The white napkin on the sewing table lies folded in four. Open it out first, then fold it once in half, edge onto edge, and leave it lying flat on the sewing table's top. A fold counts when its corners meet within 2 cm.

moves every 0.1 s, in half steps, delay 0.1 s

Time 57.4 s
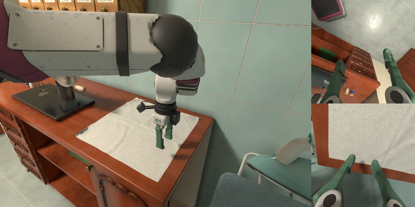C530 R505604359502600500553499585045e504508316 L261568389500600500403500477100e274532334

R464508438484498480500
R466508439484498477500
R466508432485498478500
R476504449492500487500
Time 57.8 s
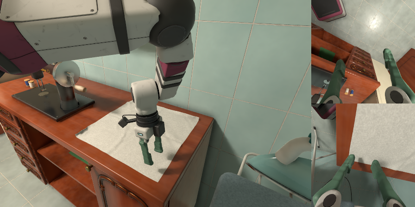C530 R497606345518598490551500586045e503504319 L260568389500600500403500477100e274532334

R488500478496500495500
hold
R498500499
hold
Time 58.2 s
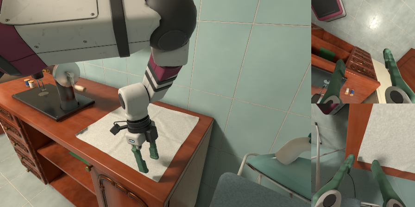C530 R496606342520597488551500586045e503505319 L261568389500600500403500477100e274532334

hold
R494514494507500512489
R491530489515500522477
R489534488517500525500
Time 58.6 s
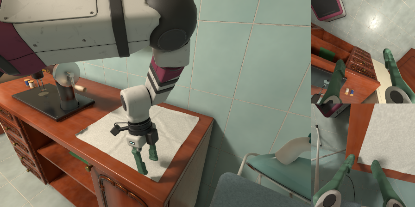C530 R494610341509599495551500586045e503505315 L260568389500600500403500477100e274532334

R491532489516500523500
R496530492510502514500
R498526499
R499514502502500501500
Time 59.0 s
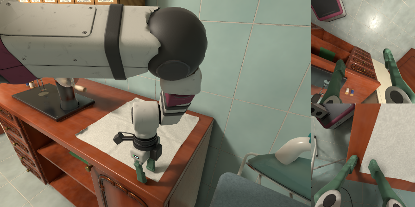C530 R493616340500600501552499586022e504514304 L261568389500600500403500477100e274532334

hold
R500506500500500500495
hold
hold
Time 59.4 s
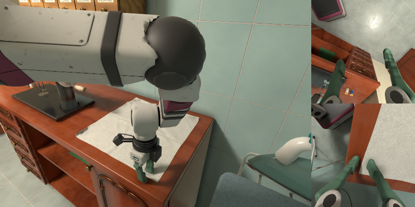C530 R493616339501600502551498586022e504514304 L260568389500600500403500477100e274532334

hold
hold
hold
R500504500497500501494
